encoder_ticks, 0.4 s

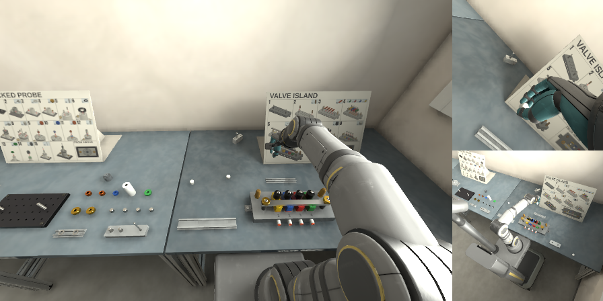R joints -3 -12 -12 118 4 37 -10, 451 -35 118, 1 0 -100, 100 -1 1, 8, tips 13 29 104, 18 48 105, 3 50 105. Torso joints 424. Base. Camera 21 156 550, 72 -2 -69, -3 -100 0
2009,1910,1917,3391,2098,2466,1929,8,13,29,104,18,48,105,3,50,105,424,0,0,2048

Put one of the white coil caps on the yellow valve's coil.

2014,1890,1888,3406,2118,2479,1876,0,13,35,102,18,44,103,3,48,104,424,0,0,2048
